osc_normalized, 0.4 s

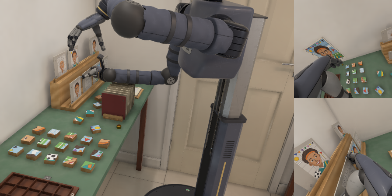R 541 -466 911, 86 -36 -36, -39 -92 1, 96, tips 15 -24 116, 21 117 117, 4 111 123, -13 114 118, -28 104 103. L 508 -30 1182, 0 0 -100, -100 0 0, 96, tips 15 12 123, 21 -106 124, 4 -106 125, -13 -107 122, -28 -104 102. Base. Camera 466 1025 1470, -17 -89 -42, -98 15 8

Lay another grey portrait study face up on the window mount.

[-0.050, 0.022, 0.154, -0.001, -0.007, 0.000, -1.00, 0.000, 0.022, 0.011, -0.001, -0.018, 0.009, 0.000, -0.021, 0.004, 0.000, -0.014, 0.001, 0.000, 0.000, 0.000, 0.000, 0.000, 0.000, 0.000, 0.000, 0.000, -1.00, 0.000, 0.000, 0.000, 0.000, 0.000, 0.000, 0.000, 0.000, 0.000, 0.000, 0.000, 0.000, 0.000, 0.000, 0.000, 0.000, 0.000, 0.000]
